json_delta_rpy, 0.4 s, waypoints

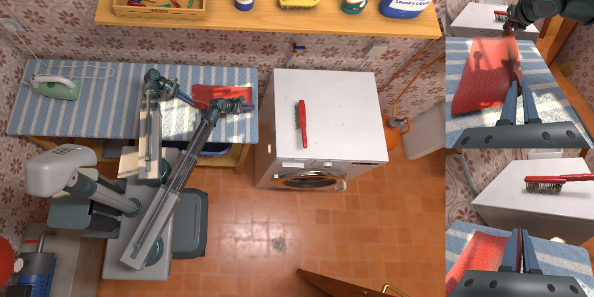R 517 553 75, 76 29 -58, 23 -96 -18, 9. L 196 560 84, 80 -26 -54, -15 -96 23, 9. Camera 348 -144 1400, 1 33 -95, 100 3 2

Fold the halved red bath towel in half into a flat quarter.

{"right": {"position": {"x": 2.5, "y": -45.8, "z": -38.1}, "rotation": {"roll": 4.8, "pitch": 15.8, "yaw": -1.9}, "grip": 0.06}, "left": {"position": {"x": 2.1, "y": -45.1, "z": -45.1}, "rotation": {"roll": -2.3, "pitch": 16.0, "yaw": -5.8}, "grip": 0.07}}
